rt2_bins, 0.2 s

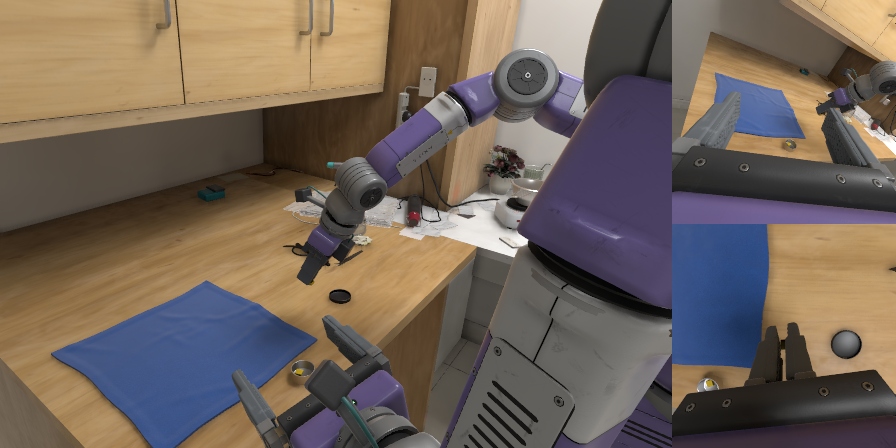R 602 96 850, 43 9 -90, 21 -98 1, 11. L 365 412 980, 93 -36 -7, -33 -91 26, 94. Camera 134 676 1279, 53 -75 -40, -81 -59 4

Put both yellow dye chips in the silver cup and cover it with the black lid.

0 104 154 123 127 133 143 255 128 128 128 128 128 128 0
